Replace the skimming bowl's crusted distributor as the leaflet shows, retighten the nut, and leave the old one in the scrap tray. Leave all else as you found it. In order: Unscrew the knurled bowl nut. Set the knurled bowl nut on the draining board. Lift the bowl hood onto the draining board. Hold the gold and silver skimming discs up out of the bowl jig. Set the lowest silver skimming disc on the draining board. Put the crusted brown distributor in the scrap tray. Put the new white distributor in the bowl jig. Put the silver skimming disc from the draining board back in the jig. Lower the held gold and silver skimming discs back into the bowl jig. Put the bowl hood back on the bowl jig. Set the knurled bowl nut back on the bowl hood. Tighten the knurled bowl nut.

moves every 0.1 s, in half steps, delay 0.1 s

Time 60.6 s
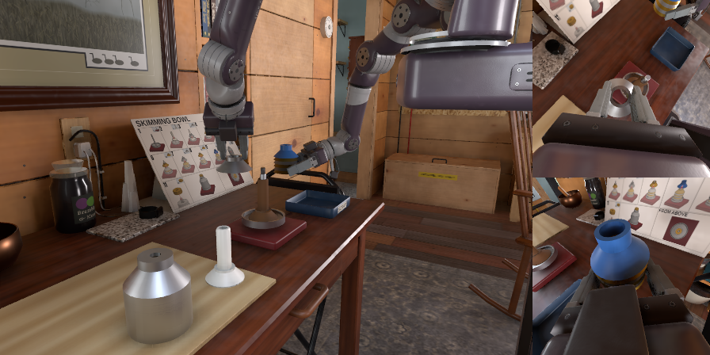C513 R514561536410537478476500597079e579478524 L478536445502579562600500497036e510432396

L426552435
L430558437
L431560439
L432560442
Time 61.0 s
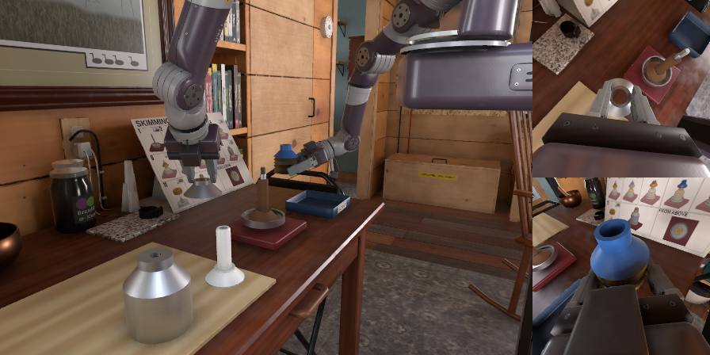C513 R514561536410537478476500597079e579478524 L463547432502579562600499497036e499445388

L436566443
L443574448
R501500498 L455586461
L470590473
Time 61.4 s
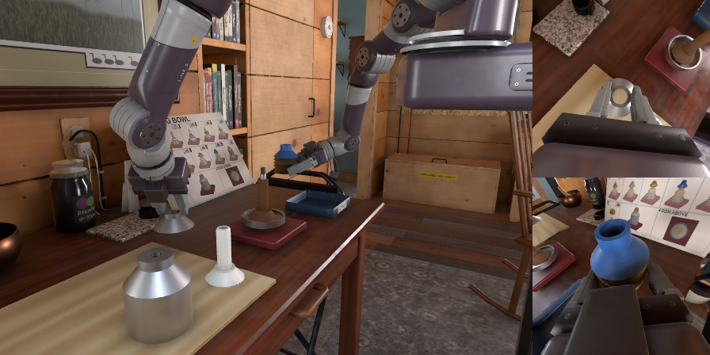C513 R514561535410537478476500597079e579478524 L451562421502579562600499497036e492462382

L484580485
L493560495
L500540500
L502526501
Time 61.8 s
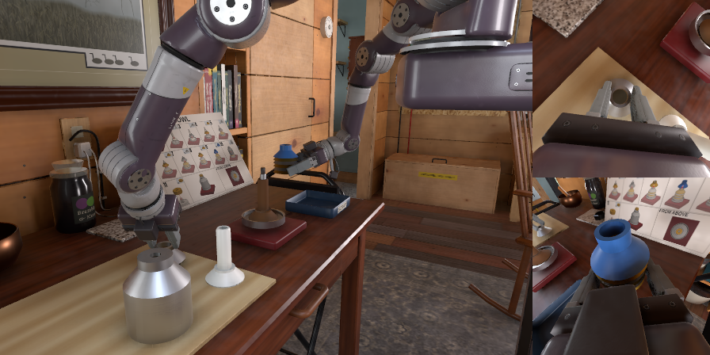C513 R514561535410537478476500597079e579478524 L449575419502579562600500497036e491476380

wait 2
L502506501
hold
L502506501500500500526
hold
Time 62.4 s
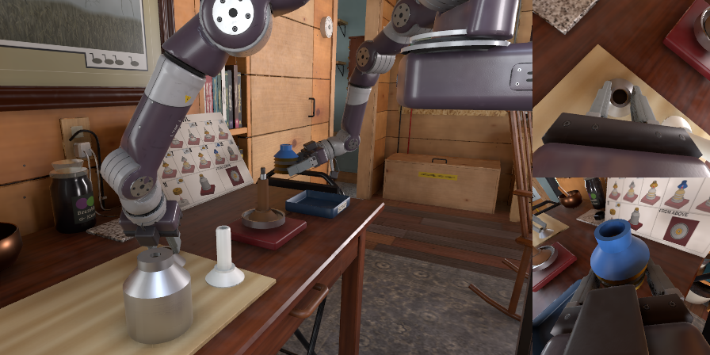C513 R514561535410537478476500597079e579478524 L449576419501579562600500498036e491478380

hold
hold
L502498501
L502490505
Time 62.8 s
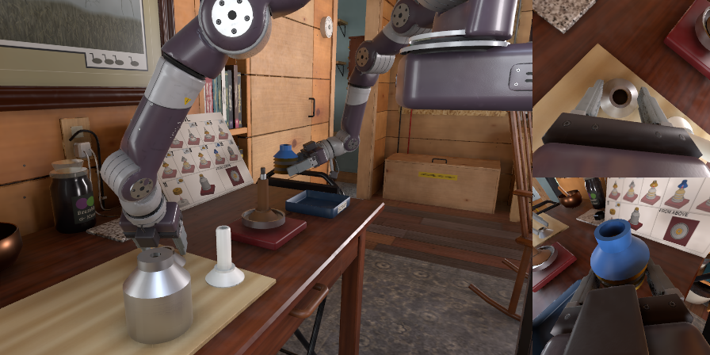C513 R514561535410537478476500597079e579478524 L449577419501579562600500498062e491478381

L504480512
L512464524
L527452536500500500503
L549452545
